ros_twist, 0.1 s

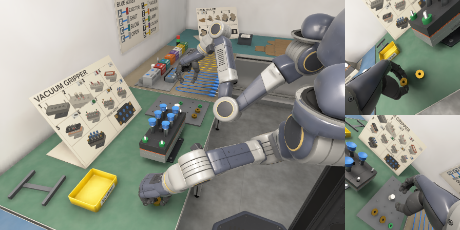R 490 -248 993, 1 0 -100, 98 21 1, 32, tips 15 23 124, 24 70 125, 7 70 126, -10 40 66, -21 39 60. L 403 236 831, 0 0 -100, -100 0 0, 19, tips 15 -29 124, 24 -62 125, 6 -63 125, -10 -43 56, -22 -42 51. Base. Camera 210 572 1411, 32 -75 -57, -92 -40 0

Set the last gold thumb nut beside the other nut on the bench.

right_twist: {linear: {x: 0.000, y: 0.000, z: 0.000}, angular: {x: 0.00, y: 0.00, z: 0.00}}
right_gripper: {position: 0.032}
right_thumb: {thumb_x: 0.000, thumb_y: 0.000, thumb_z: 0.000}
right_index: {index_x: 0.000, index_y: 0.000, index_z: 0.000}
right_middle: {middle_x: 0.000, middle_y: 0.000, middle_z: 0.000}
right_ring: {ring_x: 0.000, ring_y: 0.000, ring_z: 0.000}
right_little: {little_x: 0.000, little_y: 0.000, little_z: 0.000}
left_twist: {linear: {x: 0.000, y: -0.002, z: -0.019}, angular: {x: 0.00, y: 0.00, z: 0.00}}
left_gripper: {position: 0.004}
left_thumb: {thumb_x: 0.000, thumb_y: 0.000, thumb_z: 0.000}
left_index: {index_x: 0.000, index_y: 0.000, index_z: 0.000}
left_middle: {middle_x: 0.000, middle_y: 0.000, middle_z: 0.000}
left_ring: {ring_x: 0.000, ring_y: 0.000, ring_z: 0.000}
left_little: {little_x: 0.000, little_y: 0.000, little_z: 0.000}
cmd_vel: {linear: {x: 0.000, y: 0.000}, angular: {z: 0.00}}
